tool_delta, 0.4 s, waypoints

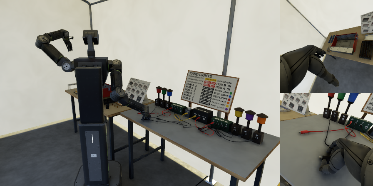R 41 749 1657, -33 89 31, 68 0 73, 15, tips 14 20 90, 15 59 91, 5 36 62, -8 34 55, -18 32 50. L -745 125 2051, 0 100 0, 6 0 -100, 81, tips 13 10 103, 18 -89 104, 3 -90 105, -11 -90 102, -24 -88 86. Base. Camera 1570, 0 28 96, 100 0 0

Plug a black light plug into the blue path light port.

R503502480500500500501i500500500m500500501r500500499l500500501 L500500500 B500500500
